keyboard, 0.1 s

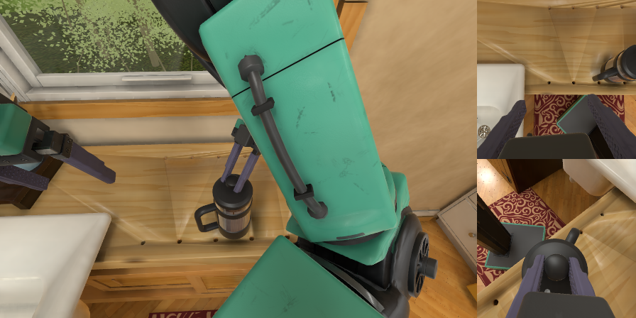R -14 381 279, -39 82 -42, -74 0 68, 30. L -230 229 173, -4 94 34, 99 0 13, 80. Camera 598, 0 74 68, 100 0 0

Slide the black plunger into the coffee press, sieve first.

R> x30
